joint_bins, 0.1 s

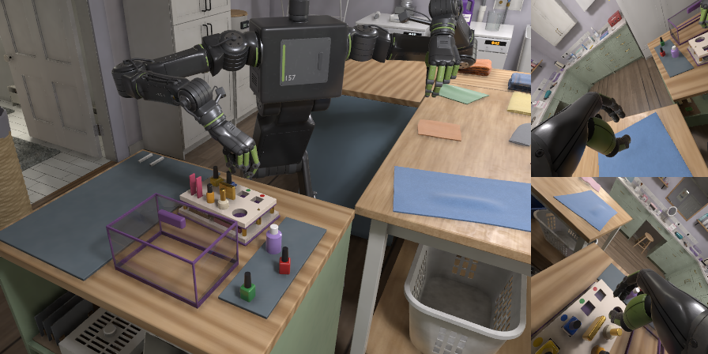R joints 52 77 -50 115 98 -61 -23, 415 -279 156, -1 1 -100, 57 82 0, 25, tips 15 26 124, 24 67 125, 6 67 125, -10 40 66, -22 39 60. L joints 78 68 -41 124 88 -91 29, 400 249 325, 1 0 -100, -91 42 -1, 32, tips 15 -23 124, 24 -70 125, 7 -70 125, -10 -41 66, -21 -39 60. Torso joints 471. Base. Camera 1366 -479 698, -83 23 -50, 26 96 1

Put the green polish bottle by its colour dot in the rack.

131 120 127 124 113 128 147 72 128 128 128 128 128 128 128 128 128 128 128 128 128 128 128 128 128 128 128 128 128 128 86 128 128 128 128 128 128 128 128 128 128 128 128 128 128 128 128 128 128 128
